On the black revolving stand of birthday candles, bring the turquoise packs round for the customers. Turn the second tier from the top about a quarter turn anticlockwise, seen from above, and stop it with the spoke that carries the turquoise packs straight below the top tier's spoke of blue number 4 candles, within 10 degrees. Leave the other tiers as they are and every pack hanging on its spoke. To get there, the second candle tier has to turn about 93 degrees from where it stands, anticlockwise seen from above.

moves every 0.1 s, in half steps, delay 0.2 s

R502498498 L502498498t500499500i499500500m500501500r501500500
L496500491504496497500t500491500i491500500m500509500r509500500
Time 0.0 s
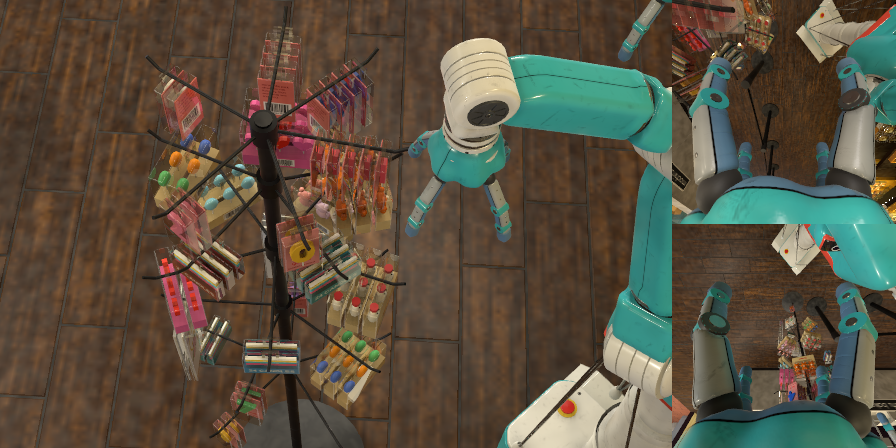C562 R603782475499600500425499434126t500427623i572500623m500572623r428500623e665766480 L535783413500600501574499567126t500573623i573500623m500427623r427500623e598765420

R502496500 L490504480507492494500t500488500i488500500m500512500r512500500
L478512464510484490500t500489500i489500500m500511500r511500500
L469518449516478487500t500492500i489500500m500511500r511500500
L463520442519476484500t500494500i489500500m500511500r511500500e449486453
L461522441519474484500t500495500i489500500m500511500r511500500e447486444
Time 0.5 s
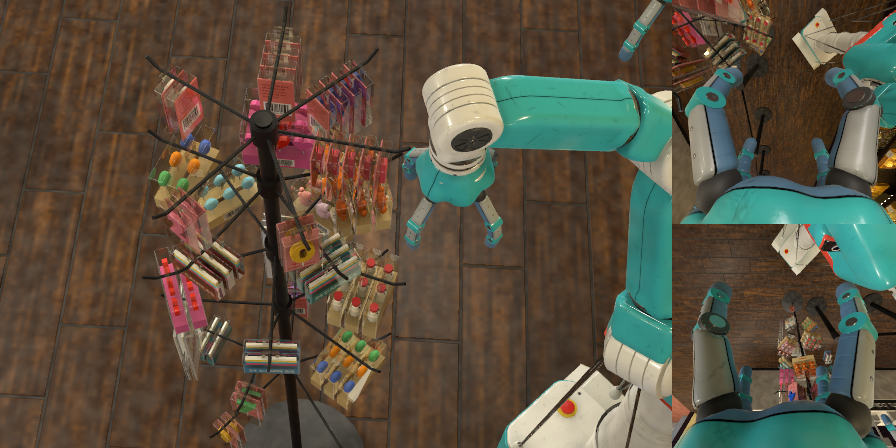C562 R603782475499600500425499434126t500427623i572500623m500572623r428500623e665766480 L532785407506600507568491573107t500560623i560500623m500440623r440500623e594764418

L460522443519474484500t500495500i489500500m500511500r511500500e447492440
L460524445519474484500t500494500i489500500m500511500r511500500e446496438
L457524450519474484500t500492500i489500500m500511500r511500500e448500435
L455526450519474484500t500491500i488500500m500512500r512500500e447504433
L453528453520474486500t500491500i488500500m500512500r512500500e447510431
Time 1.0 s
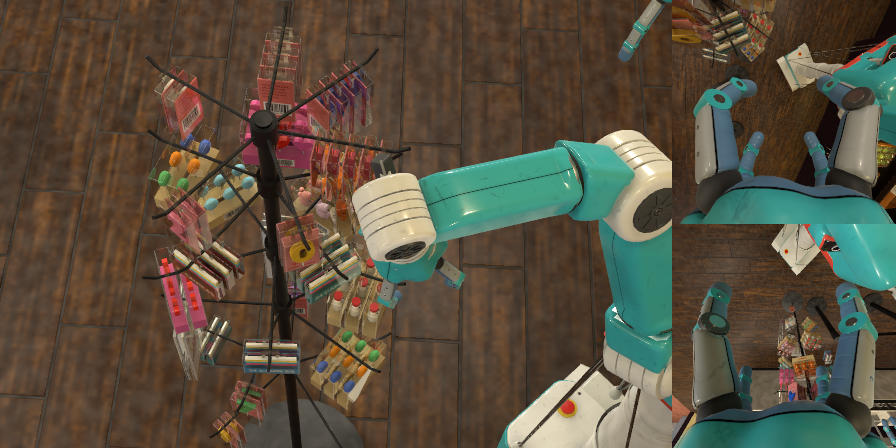C562 R603782475499600500425499434126t500427623i572500623m500572623r428500623e665766480 L521792393517595528545468583082t500551624i544500624m500456624r456500624e580761403

L452528457520474486500t500491500i488500500m500511500r512500500e448516429
L449528462519474484500t500488500i494500500m500506500r506500500e447522429
L448530464519474484500t500488500i496500500m500505500r504500500e445528432
L444532469519474484500t500495499i492500498m500508498r508500498e448534435
L443532473519472484500t500485495i476500490m500525490r524500490e449540439
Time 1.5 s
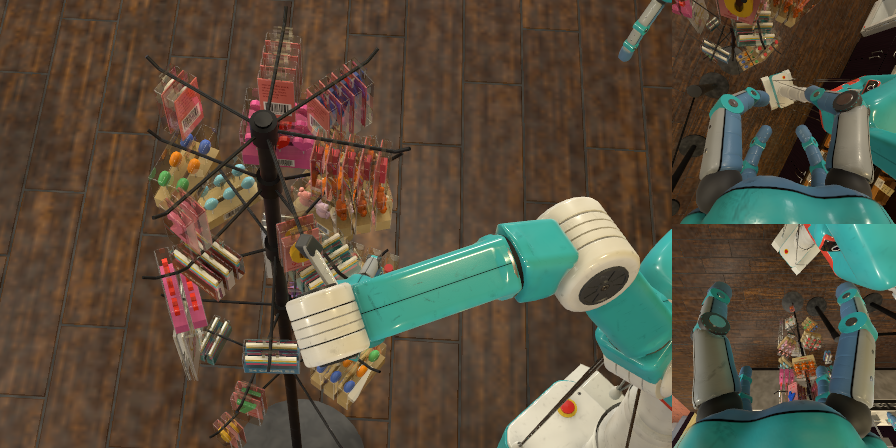C562 R603782475499600500425499434126t500427623i572500623m500572623r428500623e665766480 L508800382521585549518448583053t500536624i530500624m500470624r470500624e565765384

L443532479519472484500t500494499i493500498m500507498r507500498e448546447
L442532486519474484500t500485495i485500493m500515493r515500493e450552455
L441532492519474484500t500504503i513500505m500486505r487500505e451554461
L440532498520474486500t500505502m500487504
L442532504520474486500t500508503
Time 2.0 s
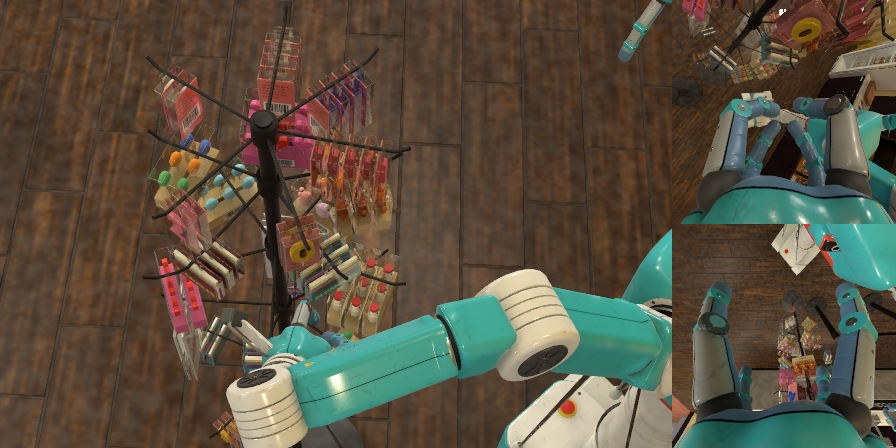C562 R603782475499600500425499434126t500427623i572500623m500572623r428500623e665766480 L492810377519571568489433573020t500520620i513500618m500487618r487500618e550777369

L441532510519474484500
L442530514519474484500
L442530518519472484500
L444528524519472484500
L446526527520474486500
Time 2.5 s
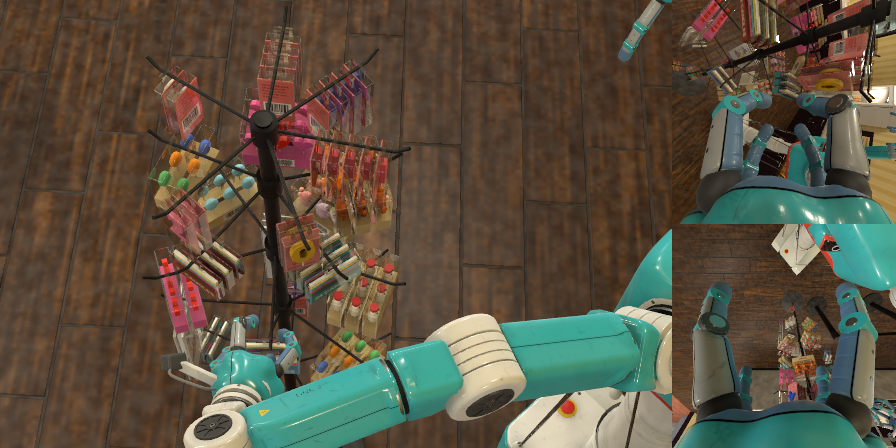C562 R603782475499600500425499434126t500427623i572500623m500572623r428500623e665766480 L476819380511555583462425555042t500528623i527500623m500473623r473500623e538792362

L447526531520474486500e475536515
L448526533519474484500e475534526
L449526537519474484500e479528529
L451524541521474483500e482522530
L457522540520476486500e484516532
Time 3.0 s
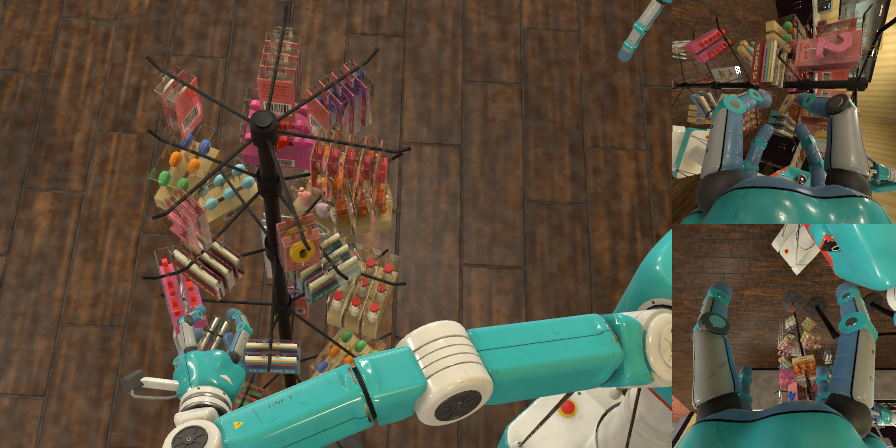C562 R603782475499600500425499434126t500427623i572500623m500572623r428500623e665766480 L461827388496539592440426529042t500528623i527500623m500473623r473500623e531803365

L464516532514478489500e488510529
L473510526510484490500e493508524
L481508518509488492500e493506518
L490504510505492497500
hold
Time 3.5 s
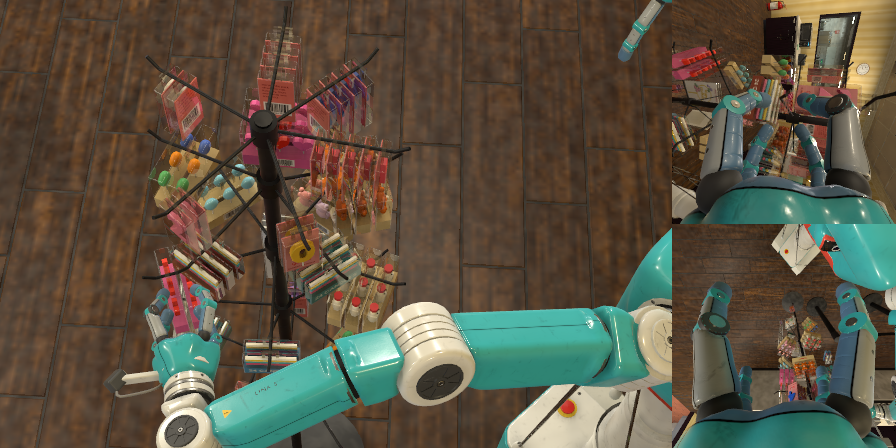C562 R603782475499600500425499434126t500427623i572500623m500572623r428500623e665766480 L450832397482527595428431506042t500528623i527500623m500473623r473500623e527808372

hold
L502496500500500500500
Lt500499500i498500500r502500500
L503500514t500495500i494500500m500504501r506500500
L505504534e499488537
